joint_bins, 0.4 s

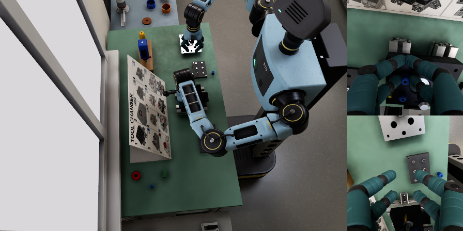R joints 92 82 -98 134 86 -86 -119, 348 -283 1000, 0 0 -100, -99 16 0, 26, tips 19 -21 131, 19 21 131, -19 21 131, -19 -21 131. L joints 69 13 -84 92 -110 91 -6, 415 -23 924, -2 0 -100, 11 -99 0, 0, tips 19 6 130, 19 -6 130, -19 -13 131, -19 13 131. Torso joints 758. Base. Camera 482 577 2106, -1 -41 -91, -100 8 -2

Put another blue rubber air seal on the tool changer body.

128 128 128 128 128 128 128 60 128 128 128 128 128 128 128 128 128 128 128 128 128 128 128 128 128 128 128 59 128 138 129 128 116 131 128 116 131 128 140 131 128 128 128 128
